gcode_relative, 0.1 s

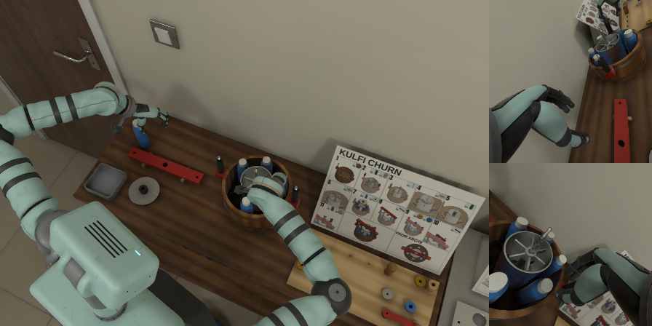R 545 -48 200, -1 1 -100, 99 16 -1, 26, tips 12 20 105, 17 58 105, 3 58 105. L 475 365 257, 0 -1 -100, -87 49 0, 48, tips 13 -9 105, 18 -70 105, 4 -70 105. Base. Camera 64 -359 1352, 38 33 -86, 62 -79 -4

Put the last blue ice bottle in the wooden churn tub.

T1 G91 G1 X1.9 Y-11.5 Z8.0 A0.1 B-0.3 C4.0 S39.8
T2 G91 G1 X1.6 Y10.2 Z-6.3 A0.2 B-0.1 C4.0 S48.8
